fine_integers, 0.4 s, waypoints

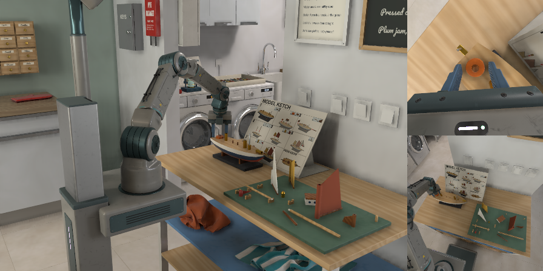R 629 322 103, 12 17 -98, 78 -63 -2, 50. Camera -511 -1269 671, 53 80 -28, 84 -55 0
62885,32204,10257,-27282,-13026,-2814,4962

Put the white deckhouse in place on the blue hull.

64573,27820,15431,-27889,-11978,-2702,4962
